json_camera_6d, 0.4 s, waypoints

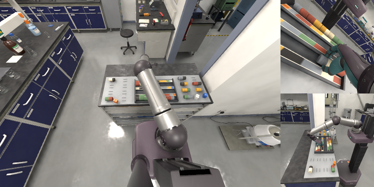R 56 -99 930, 0 51 86, 3 86 -51, 32, tips 16 24 124, 24 71 125, 5 71 125, -10 43 56, -22 42 51. Base. Camera 796, 0 -51 -86
{"arm": {"position": [0.056, -0.099, 0.930], "rotation": [1.000, -0.026, 0.016, 0.031, 0.862, -0.506], "gripper": 0.032, "thumb": [0.016, 0.024, 0.124], "index": [0.024, 0.071, 0.125], "middle": [0.005, 0.071, 0.125], "ring": [-0.010, 0.043, 0.056], "little": [-0.022, 0.042, 0.051]}, "base": [0.000, 0.000, 0.000]}

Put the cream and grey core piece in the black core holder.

{"arm": {"position": [0.062, -0.114, 0.906], "rotation": [1.000, 0.020, -0.013, -0.024, 0.857, -0.515], "gripper": 0.051, "thumb": [0.015, 0.014, 0.124], "index": [0.024, 0.079, 0.125], "middle": [0.007, 0.079, 0.125], "ring": [-0.009, 0.039, 0.061], "little": [-0.021, 0.040, 0.056]}, "base": [0.000, 0.000, 0.000]}
